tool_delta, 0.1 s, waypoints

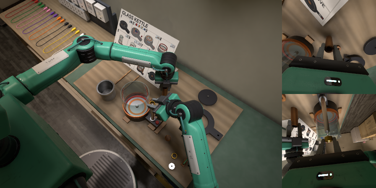R 11 695 363, -58 64 50, -66 0 -76, 26. L 83 815 515, 0 100 0, 100 0 -8, 28. Base. Camera 916, -5 86 51, 100 6 0

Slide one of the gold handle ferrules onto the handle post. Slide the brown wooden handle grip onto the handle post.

R505500504500500500475 L500500499500500499472 B500500500
